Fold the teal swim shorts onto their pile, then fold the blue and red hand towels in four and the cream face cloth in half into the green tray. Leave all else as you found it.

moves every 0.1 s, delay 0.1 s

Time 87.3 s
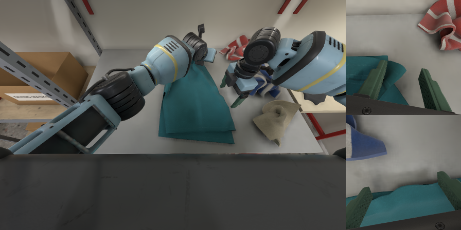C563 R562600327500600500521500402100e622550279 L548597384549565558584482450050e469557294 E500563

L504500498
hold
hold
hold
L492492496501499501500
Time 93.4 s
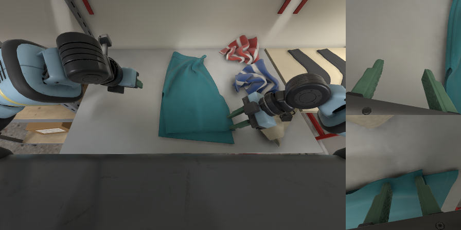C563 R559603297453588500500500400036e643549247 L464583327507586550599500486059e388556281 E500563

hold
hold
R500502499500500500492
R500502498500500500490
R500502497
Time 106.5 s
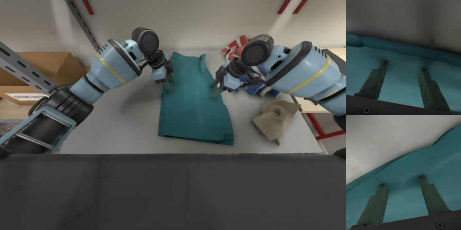C563 R546603335466594506485501401048e619557279 L502603342540591494515499599048e426571294 E500563

R500502500500500500500
hold
R500502500500500500494 L500502500500500500494
hold
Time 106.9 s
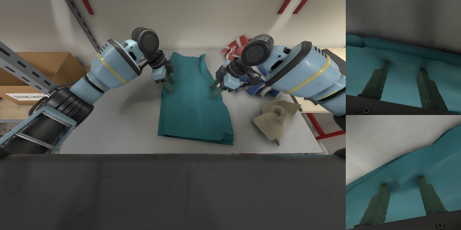C563 R546603335466594506485500401043e619557279 L502603342540591494515500599043e426571294 E500563

hold
hold
R500502500500500500494 L500502500500500501494
hold
hold
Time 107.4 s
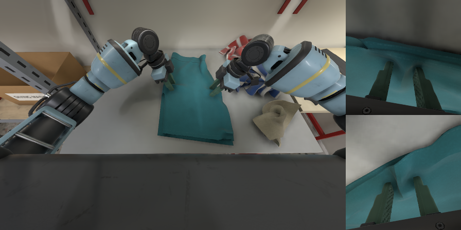C563 R546603335466594506485500401032e619557279 L502603342540591494515500599032e426570294 E500563

hold
R501502500499500500494 L500502500500500500494
hold
R500502500
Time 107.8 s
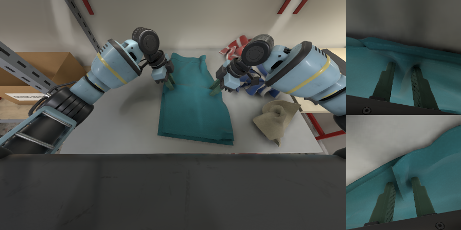C563 R547603335466594505485500401026e619557279 L502603342540591494515499599026e426570294 E500563

hold
R500502500500500499494 L499503500499500500494
hold
hold
hold
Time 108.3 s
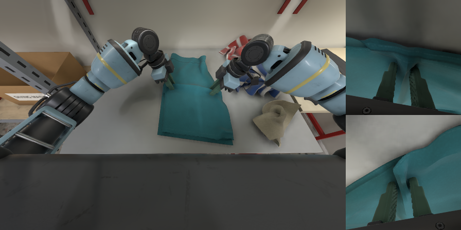C563 R546603335466594505485500401021e619557279 L502603342540591494516500599020e426571294 E500563

R500502500500500500494 L500502500500500501494
hold
L500503500500500500500
hold
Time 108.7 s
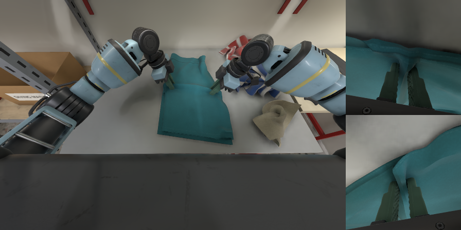C563 R546603335466594506485500401015e619557279 L502603342540591494516500599015e426570294 E500563

R500502500500500500495 L499502500500500500495
hold
hold
hold
R500502500499500500494 L500503500499500501496
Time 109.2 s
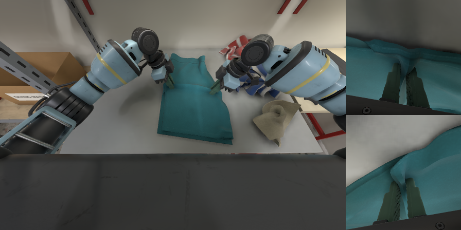C563 R546603335466594506485501401011e619557279 L502603342541591494516499599011e426571293 E500563

R500502500499500500494
R500502500500500500504 L500503500500500500500
hold
R500502500500500500495
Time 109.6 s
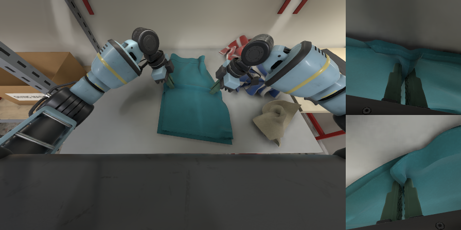C563 R546603335466594505485500401006e619557279 L502603342541591494516500599007e426571294 E500563

hold
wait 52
R500500501
R499498501
R497496501
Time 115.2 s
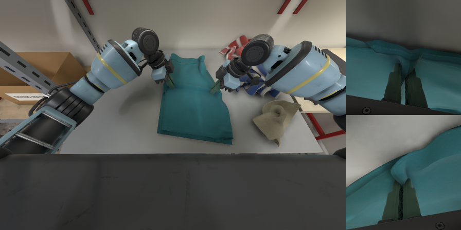C563 R546602335466594505485500401003e619557279 L502603342541591494516499599007e426571293 E500563

R496495501
R495496501
R494498502
R494500502
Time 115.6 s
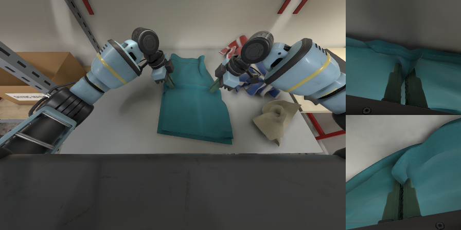C563 R545601336466594505485500401003e618557280 L502603342541591494516500599007e426571293 E500563

R494500501500501500540
R497498500500501500540
R501496499500500500540
R505497499500499501528
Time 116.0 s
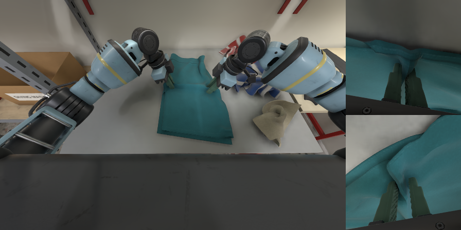C563 R543600336466594506484500401026e617557281 L502603342541591494516500599007e426571293 E500563

R506499499500499503500
R507500499500499503500
R507500499501499503500
R506500499501499503500
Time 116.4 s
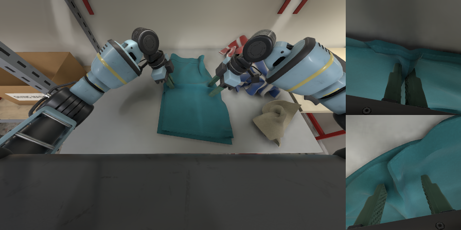C563 R545599335463593505486500401054e619557279 L502603342541591494516500599007e426571293 E500563

R507500499500499503500
R508500500500499503500
R508500500500499503500
R507500499500499503500
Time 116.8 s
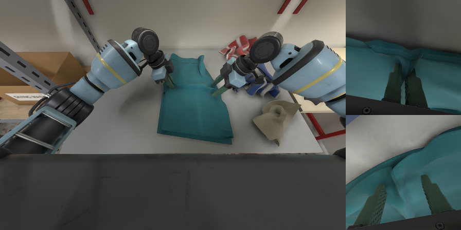C563 R548599335459591506487500401054e622557276 L502603342541591494516500599007e426571293 E500563

R507500500500499502500
R507501500500499502500e506497495
R508501500500499502500
R508500500500499502500
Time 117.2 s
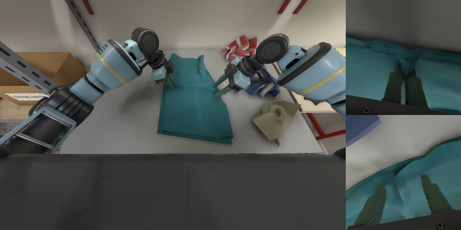C563 R551599335456590505489500401054e625557274 L502603342541591494516500599007e426571293 E500563

R506500500500499502500
hold
hold
hold
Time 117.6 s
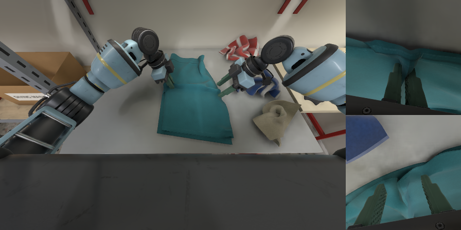C563 R554599335454588505490500401054e626557272 L502603342541591494516500599007e426571293 E500563

hold
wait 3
R499502500500497500500
R499504501500493500500
R499506501500490500500
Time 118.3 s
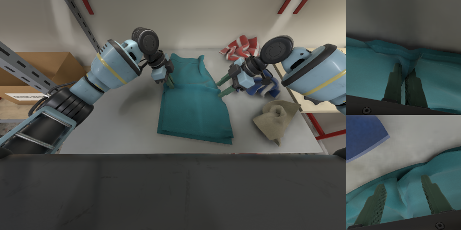C563 R553599335453588503493500400054e626557272 L502603342541591494516499599007e426571293 E500563

R500506502500490500500
R500505501500490500500
R499504501500492500500
R499502501500495500500
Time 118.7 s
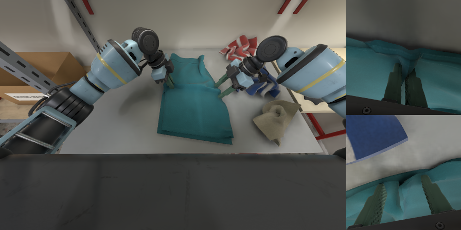C563 R553601335453588496508500400054e623558275 L502603342541591494516500599007e426571293 E500563

hold
hold
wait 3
R501503500
R501504500
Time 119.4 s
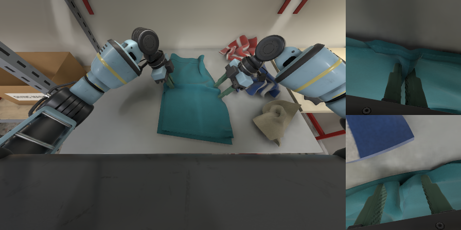C563 R553602335454588495511500401054e622558276 L502603342541591494516500599007e426571293 E500563

hold
hold
R500502499500500500492
R500502498500500500490
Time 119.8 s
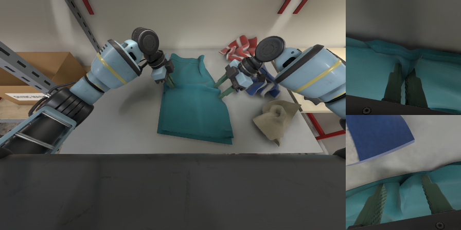C563 R553602335453588495511500401052e623559275 L502603342541591494516499599007e426571293 E500563

R501502498500500500496
R501502497499500500490
R500502497
R500502497500500500497
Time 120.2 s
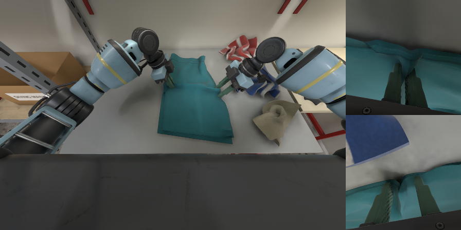C563 R554602334453588495511500401034e623559275 L502603342541591494516499599007e426571294 E500563

R500502497
R500502497500500500494
R501502497
R501502497500500499495
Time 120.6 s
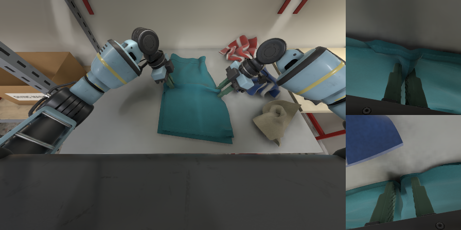C563 R553602333453588495511500401025e624559274 L502603342541591494516499599007e426571293 E500563

R500502496
R500502496500500500494
R501502496
R501502497499500500495
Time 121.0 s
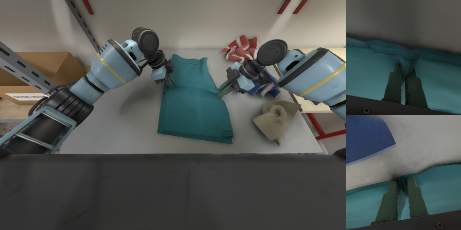C563 R554602332453588496510501401015e625559273 L502603342541591494516500599007e426571293 E500563

R501502497
R500502496499500499496
R500502495
R501502496
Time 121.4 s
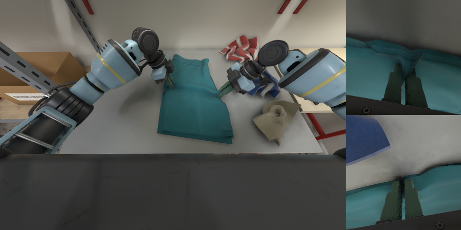C563 R554602331453588496510500401007e625559272 L502603342541591494516500599007e426571293 E500563

R501502496
R501502496
hold
hold
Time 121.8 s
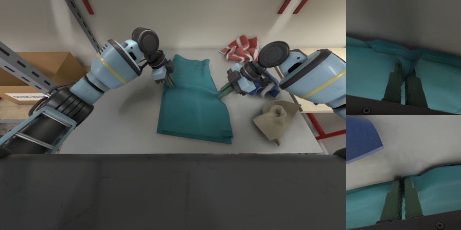C563 R554602329453588496510500401007e626559272 L502603342541591494516500599007e426571293 E500563

hold
R500499498504500499500 L498499498504499501500
R499495497508500499500 L498495495508498501500
R498491496510500499500 L497491492511498500500
R497488496512501499500 L497488491512499500500
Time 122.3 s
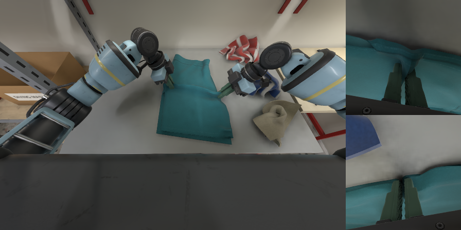C563 R553601329454589501510506401006e628558270 L502602341540592500514494599007e423571292 E500563

R495486496513501499500 L496486491512498500500
R495484495513501499500e510491490 L496484490512498500500
R494483494512502499500e508490492 L495482488512498501500
R493481494511502499490 L493481486511497501500
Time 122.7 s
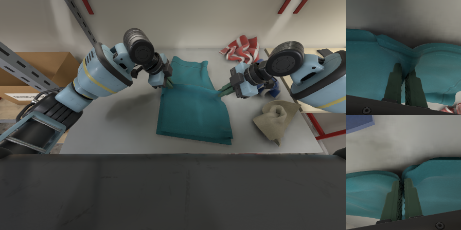C563 R552595327455588518509525403006e632555265 L500596337540590518512476596007e416573290 E500563

R491479493511502499500 L491479484511496501500
R490477492511502499500 L489478483511496502500
R489476493511502499500 L488477484511497502500
R489476494511502499500 L488476486511497502500
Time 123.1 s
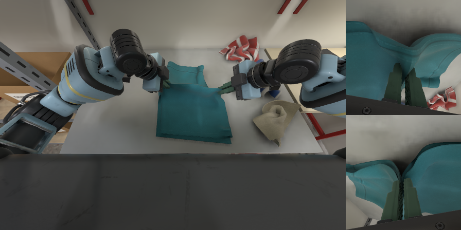C563 R548587324458584534506540409005e634553263 L497587330537586535507459591007e410571288 E500563

R489477496511502500500 L489476489510496502500
R489477498510502500500 L489477492509496502500
R489477500509503499500 L489477494509496501500
R489477501508503499500 L488478495508496501500
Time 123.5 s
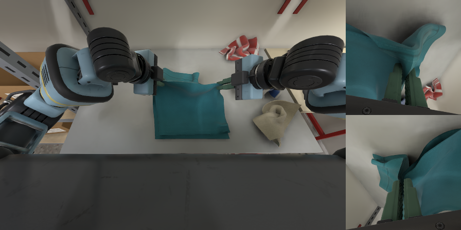C563 R543576322460578548504554416005e633551265 L492577325532580550504446584007e406568288 E500563

R489479502508503499500 L489479497507497502500e494486504
R490480502507503499500 L491480497506497502500
R491482503506503499500e490493514 L491482498506497502500
R492484503505502499500 L492484499505498501500
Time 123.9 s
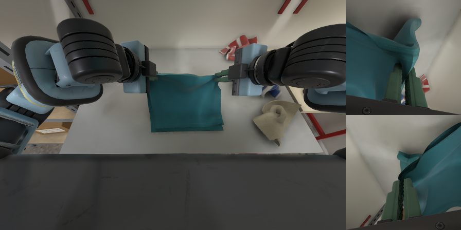C563 R538567322464572559501563423005e629550271 L487567323528575560501437578007e404563289 E500563

R495490502504501499500 L495490500503499501500
hold
L500499500
hold
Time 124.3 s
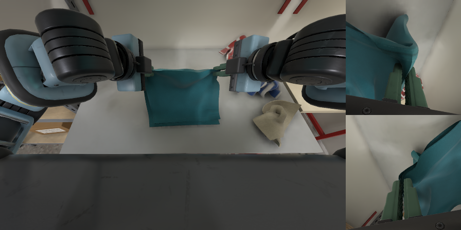C563 R536563323466570563500567426005e627548274 L485563323526572564500433575007e403560290 E500563

L499500500501499500500
L500500500
L500500500500500500500
hold
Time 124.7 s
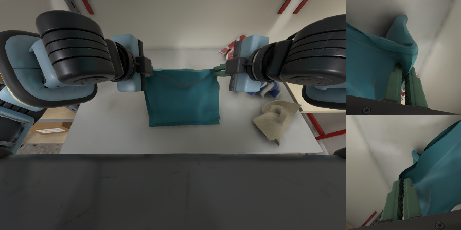C563 R536563323466570563501567426005e627548274 L485563323525572565500433574007e403560290 E500563

hold
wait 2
R500498500 L500497500
R500493499e498499500 L500493500e501496499
R500487499e497496499 L500487500501500500500e502491498
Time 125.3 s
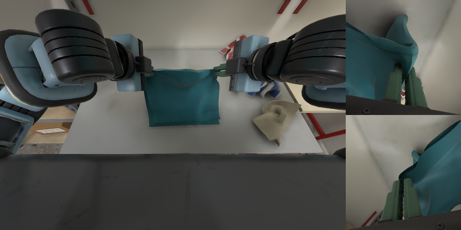C563 R536563323466570563501567426005e627548274 L485563323526572565500433574007e403560290 E500563

R500482500e497491499 L500482499e501485497
R500478500e497487499 L500478499e501481498
R500473500e497483500 L500473500e502477499
R500473500e497482500 L500473500e502477499
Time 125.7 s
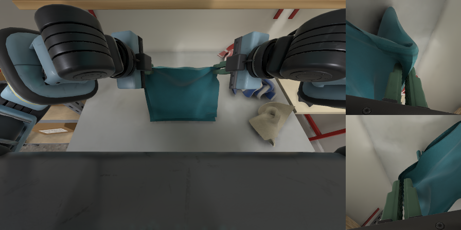C563 R536562325466570563501567426005e625551276 L485562325526571565500433574007e404561291 E500563

R500475500e498482498 L500475500e501478498
R500479500501500500500e499481497 L500478500501500500500e500478497
R500478500e499481497 L500478499e500478497
R500479500e499482497 L500480499e499479496
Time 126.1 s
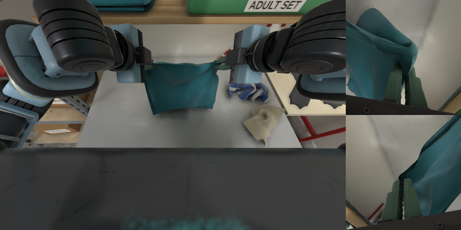C563 R536560328466569563501568426005e624552278 L485560327526571565500432574007e404560293 E500563

R500478500e499481496 L500478500e499478496
R500478499e499480496 L500478500e499477495
R500478499e499479495 L500478500e499476494
R500477499501500500500e499478494 L499477499e499475494
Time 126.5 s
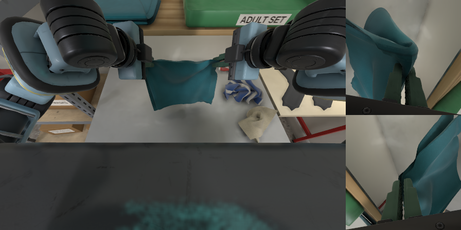C563 R536560331466569564501568427005e623554280 L485561331526571566500432573007e404561294 E500563

R500478500e499478494 L499478499501500500500e498476493
R500479500e499479493 L500479500e498477492
R500479500e499478492 L500479500e499476491
R500478500e499477491 L500478500e498474490
